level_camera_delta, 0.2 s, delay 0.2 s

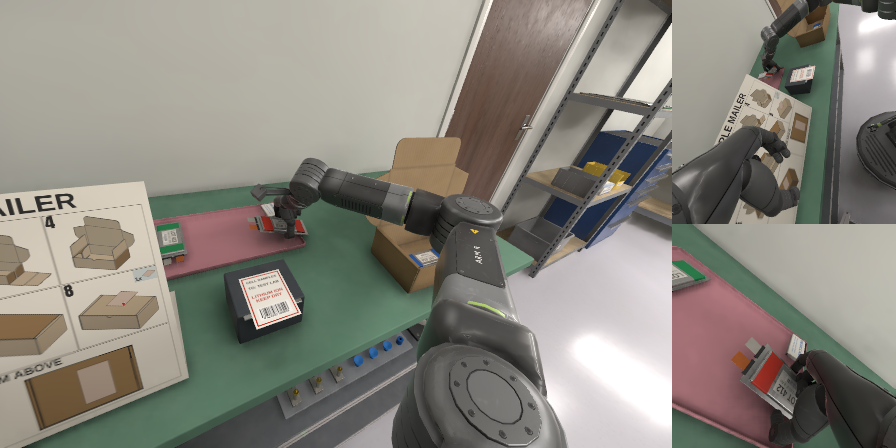R -80 437 604, 0 100 0, -46 0 89, 27, tips 16 18 115, 16 75 116, 6 45 63, -10 42 56, -22 42 51. L -340 198 28, -5 98 -17, -29 -17 -94, 41, tips 15 -19 124, 24 -75 125, 7 -75 125, -10 -40 66, -21 -39 59. Base. Head -58 28. Camera 462, 8 55 83, 99 -14 0

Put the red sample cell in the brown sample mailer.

R532452460500500500485t500503498i500497498m500500500r500500500l500500500 L500500500500500500499t500500500i500500500m500500500r500500500l500500500 B500500500
